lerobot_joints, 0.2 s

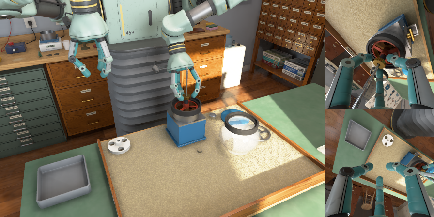R joints 111 40 -90 95 -119 128 98, 498 -223 1137, 0 0 -100, -5 100 0, 36, tips 0 -26 147, 22 13 147, -22 13 147. L joints 109 18 -117 130 -143 89 -87, 452 64 969, 47 2 -88, -88 -2 -47, 38, tips 0 27 146, 24 -14 147, -23 -13 146. Torso joints 380. Base. Camera 1120 -246 1393, -80 26 -55, 33 94 -3
{"right_j1.pos": 110.5, "right_j2.pos": 40.5, "right_j3.pos": -89.6, "right_j4.pos": 94.8, "right_j5.pos": -118.7, "right_j6.pos": 127.8, "right_j7.pos": 97.6, "right_grip.pos": 25, "right_thumb_x.pos": 0.0, "right_thumb_y.pos": -26.2, "right_thumb_z.pos": 146.7, "right_index_x.pos": 22.3, "right_index_y.pos": 12.7, "right_index_z.pos": 146.6, "right_middle_x.pos": -22.3, "right_middle_y.pos": 12.8, "right_middle_z.pos": 146.6, "left_j1.pos": 109.1, "left_j2.pos": 18.3, "left_j3.pos": -117.3, "left_j4.pos": 130.2, "left_j5.pos": -142.7, "left_j6.pos": 88.5, "left_j7.pos": -86.7, "left_grip.pos": 27, "left_thumb_x.pos": 0.0, "left_thumb_y.pos": 26.5, "left_thumb_z.pos": 146.5, "left_index_x.pos": 23.7, "left_index_y.pos": -13.9, "left_index_z.pos": 146.6, "left_middle_x.pos": -23.1, "left_middle_y.pos": -13.2, "left_middle_z.pos": 146.1, "t1.pos": 379.8, "forward.pos": 0.0, "left.pos": 0.0, "turn_left.pos": 0.0}

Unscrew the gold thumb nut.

{"right_j1.pos": 110.5, "right_j2.pos": 40.5, "right_j3.pos": -89.6, "right_j4.pos": 94.8, "right_j5.pos": -118.7, "right_j6.pos": 127.8, "right_j7.pos": 97.6, "right_grip.pos": 25, "right_thumb_x.pos": 0.0, "right_thumb_y.pos": -26.2, "right_thumb_z.pos": 146.7, "right_index_x.pos": 22.7, "right_index_y.pos": 12.8, "right_index_z.pos": 146.7, "right_middle_x.pos": -22.6, "right_middle_y.pos": 12.9, "right_middle_z.pos": 146.7, "left_j1.pos": 110.4, "left_j2.pos": 27.7, "left_j3.pos": -120.7, "left_j4.pos": 132.6, "left_j5.pos": -141.4, "left_j6.pos": 69.4, "left_j7.pos": -109.0, "left_grip.pos": 26, "left_thumb_x.pos": 0.0, "left_thumb_y.pos": 26.4, "left_thumb_z.pos": 146.3, "left_index_x.pos": 23.8, "left_index_y.pos": -14.0, "left_index_z.pos": 146.6, "left_middle_x.pos": -23.1, "left_middle_y.pos": -13.2, "left_middle_z.pos": 146.1, "t1.pos": 379.8, "forward.pos": 0.2, "left.pos": -0.1, "turn_left.pos": 0.0}
